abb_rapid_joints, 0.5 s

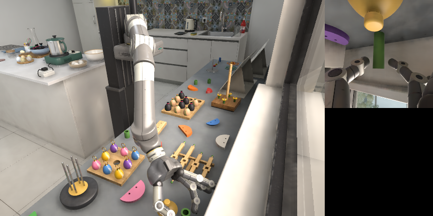R joints 49 92 -13 39 -67 -28 -10, 685 -680 880, 72 -39 -58, 49 87 2, 44, tips 0 -34 176, 30 124 157, 0 33 178, -30 124 157. Torso joints 923. Base. Camera 840 -1044 1451, -45 76 -48, 87 49 -3
MoveAbsJ [48.9,91.7,-12.6,38.6,-66.8,-28.4,-9.6], vmax, fine, tool0;
g_MoveTo 43.9;
Set_thumb [0.0,-34.5,176.1];
Set_index [30.3,124.4,156.9];
Set_middle [0.0,32.7,178.5];
Set_ring [-30.3,124.4,157.1];
Set_torso [922.5];
Set_base [0.0,0.0,0.0];

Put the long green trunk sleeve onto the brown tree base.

g_MoveTo 22.1;
Set_thumb [0.0,-24.5,176.1];
Set_middle [0.0,20.9,178.5];
Set_ring [-30.3,124.4,157.4];
Set_base [-0.1,0.0,0.0];
